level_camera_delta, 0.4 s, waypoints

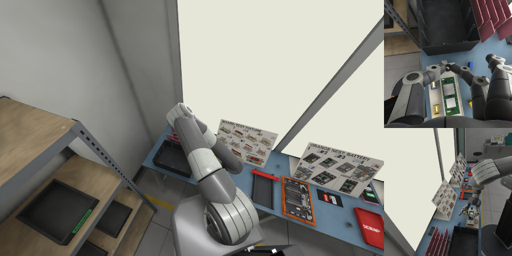R 90 919 440, -51 79 35, 53 -3 85, 9, tips 0 -17 175, 30 95 176, 0 16 177, -30 99 175. Base. Camera 1060, 0 76 65, 100 0 0

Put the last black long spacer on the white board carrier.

R501507498500500501491t500529485i500500500m500457474r500500500 B500500500
